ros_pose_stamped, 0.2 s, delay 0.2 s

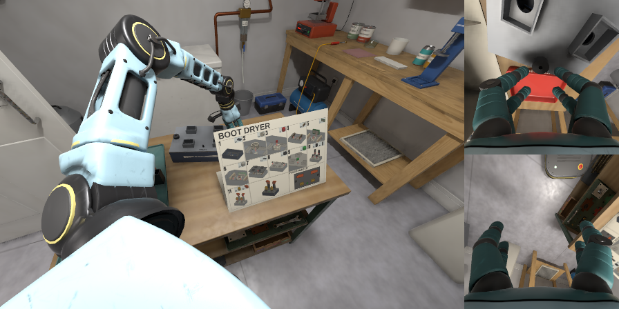R 382 -260 314, 0 0 -100, 0 100 0, 112, tips 19 -66 131, 19 66 131, -19 66 131, -19 -66 131. L 556 439 115, 23 -9 -97, 38 93 0, 37, tips 19 26 131, 19 -27 131, -19 -26 131, -19 26 131. Base. Head 42 48. Camera 112 53 603, 49 45 -75, 67 -74 0
right_pose: {position: {x: 0.3817, y: -0.2600, z: 0.3137}, orientation: {x: 0.000, y: -1.000, z: -0.001, w: 0.001}}
right_gripper: {position: 0.1117}
right_thumb: {thumb_x: 0.0186, thumb_y: -0.0658, thumb_z: 0.1312}
right_index: {index_x: 0.0186, index_y: 0.0657, index_z: 0.1312}
right_middle: {middle_x: -0.0186, middle_y: 0.0657, middle_z: 0.1312}
right_ring: {ring_x: -0.0186, ring_y: -0.0657, ring_z: 0.1312}
left_pose: {position: {x: 0.5564, y: 0.4391, z: 0.1151}, orientation: {x: 0.191, y: 0.973, z: -0.024, w: 0.125}}
left_gripper: {position: 0.0370}
left_thumb: {thumb_x: 0.0186, thumb_y: 0.0264, thumb_z: 0.1305}
left_index: {index_x: 0.0186, index_y: -0.0269, index_z: 0.1311}
left_middle: {middle_x: -0.0186, middle_y: -0.0261, middle_z: 0.1310}
left_ring: {ring_x: -0.0186, ring_y: 0.0263, ring_z: 0.1307}
base: {forward: 0.0000, left: 0.0000, turn_left: 0.000}
head: {pan: 0.734, tilt: 0.839}

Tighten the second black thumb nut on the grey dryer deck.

right_pose: {position: {x: 0.3818, y: -0.2601, z: 0.3136}, orientation: {x: -0.001, y: -1.000, z: -0.001, w: 0.001}}
left_pose: {position: {x: 0.5575, y: 0.4449, z: 0.1152}, orientation: {x: 0.009, y: 0.992, z: -0.002, w: 0.129}}
left_gripper: {position: 0.0369}
left_thumb: {thumb_x: 0.0186, thumb_y: 0.0262, thumb_z: 0.1305}
left_index: {index_x: 0.0186, index_y: -0.0268, index_z: 0.1312}
left_middle: {middle_x: -0.0186, middle_y: -0.0255, middle_z: 0.1306}
left_ring: {ring_x: -0.0186, ring_y: 0.0265, ring_z: 0.1307}
base: {forward: 0.0002, left: 0.0000, turn_left: 0.000}
